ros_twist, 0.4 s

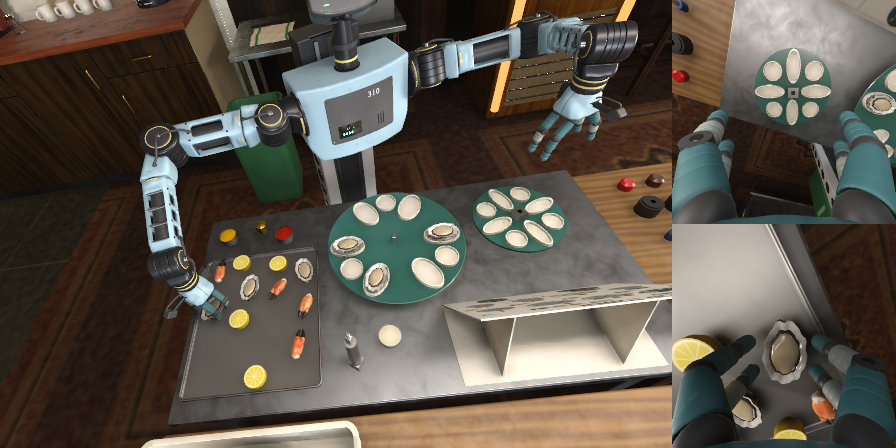R 309 -582 31, 0 0 -100, -76 -65 0, 57, tips 19 -37 131, 19 37 131, -19 36 131, -19 -36 131. L 451 354 273, 0 0 -100, 0 -100 0, 112, tips 19 66 131, 19 -66 131, -19 -66 131, -19 66 131. Base. Camera 864 -310 824, -63 14 -77, 39 91 -15

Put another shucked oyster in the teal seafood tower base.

right_twist: {linear: {x: -0.001, y: 0.000, z: -0.003}, angular: {x: 0.00, y: 0.00, z: 0.02}}
right_gripper: {position: 0.056}
right_thumb: {thumb_x: 0.000, thumb_y: 0.006, thumb_z: 0.000}
right_index: {index_x: 0.000, index_y: -0.007, index_z: 0.000}
right_middle: {middle_x: 0.000, middle_y: -0.009, middle_z: 0.000}
right_ring: {ring_x: 0.000, ring_y: 0.009, ring_z: 0.000}
left_twist: {linear: {x: 0.000, y: 0.000, z: 0.000}, angular: {x: 0.00, y: 0.00, z: 0.00}}
left_gripper: {position: 0.112}
left_thumb: {thumb_x: 0.000, thumb_y: 0.000, thumb_z: 0.000}
left_index: {index_x: 0.000, index_y: 0.000, index_z: 0.000}
left_middle: {middle_x: 0.000, middle_y: 0.000, middle_z: 0.000}
left_ring: {ring_x: 0.000, ring_y: 0.000, ring_z: 0.000}
cmd_vel: {linear: {x: 0.000, y: 0.000}, angular: {z: 0.000}}
